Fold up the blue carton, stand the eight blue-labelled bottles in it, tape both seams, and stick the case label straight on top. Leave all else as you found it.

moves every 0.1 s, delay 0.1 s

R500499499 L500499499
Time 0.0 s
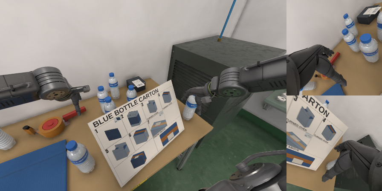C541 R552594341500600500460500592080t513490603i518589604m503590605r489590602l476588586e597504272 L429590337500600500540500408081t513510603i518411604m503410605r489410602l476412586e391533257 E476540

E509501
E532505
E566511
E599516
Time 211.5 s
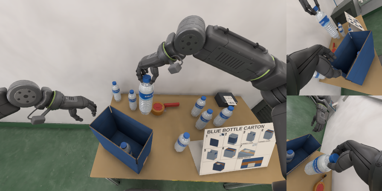C548 R499571331497600507407494537022t513522604i519556605m503557605r490550602l477553592e589552298 L438602315508600496417505445037t513485604i518436605m504436605r490436602l477434592e370556246 E501547

R432498464500481501500e444497521 L435480515501463505500
R434498465500482501500e444495517 L438481514501464505500e499495477
R443498469500484501500e450494512 L446483512501468505500
R454498475500487501500 L457486509501474504500
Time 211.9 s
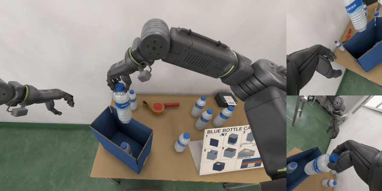C548 R476571320495600506401494516022t513522604i519556605m503557605r490550602l477553592e572551306 L417596320504600499447501415037t513485604i518436605m504436605r490436602l477434592e369552235 E501547

R471498483500491501500 L472490506500483503500
hold
hold
hold
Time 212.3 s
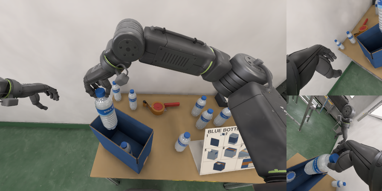C548 R464570314494600505400494504022t513522604i519556605m503557605r490550602l477553592e561549308 L405591323501600500468500405037t513485604i518436605m504436605r490436602l477434592e370551232 E501547

hold
Ri497487496
hold
hold
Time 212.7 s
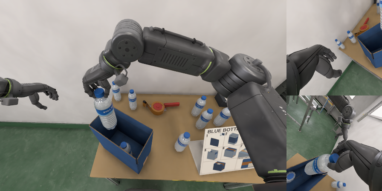C548 R463570314494600505400494504022t513522604i518556605m503557605r490550602l477553592e561549308 L405591323500600500469500405037t513485604i518436605m504436605r490436602l477434592e369551232 E501547

Ri500487496m501489495 L502499499
hold
hold
hold
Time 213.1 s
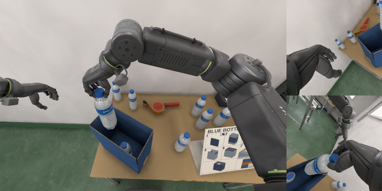C548 R463570314494600505400494504022t514522604i517556605m503557605r490550602l477553592e561549308 L405591323500600500469500405037t512485604i518436605m504436605r490436602l477434592e369551232 E501547

hold
R502511499
R502526500
R502540498t500521493
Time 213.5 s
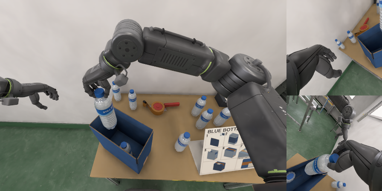C548 R463571314494600505400494504022t514522604i517556605m503557605r490550602l477553592e561549308 L405591323500600500469500405037t513485604i518436605m504436605r490436602l477434592e369551232 E501547

R500547496
R498549492
R496550489
R496551489
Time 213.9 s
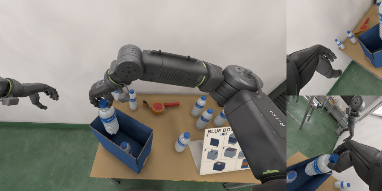C548 R463585313494600505400494504022t513522604i517556605m503557605r490550602l477553592e562558308 L405591323500600500469500405037t513485604i518436605m504436605r490436602l477434592e369551232 E501547

R496552489
R498555492e499528495
R499557495
R501558496
